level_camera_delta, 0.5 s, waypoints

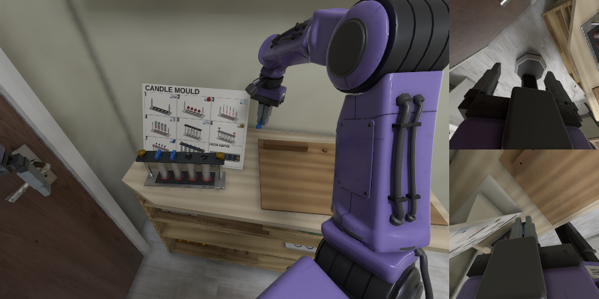R 132 368 540, -3 100 -3, 81 1 -59, 9. L -412 320 195, 0 100 0, 83 0 56, 94. Base. Head -34 43. Camera 1426, 0 69 73, 100 0 0

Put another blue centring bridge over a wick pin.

R300501433500447500491 L500500500500500500500 B500500500
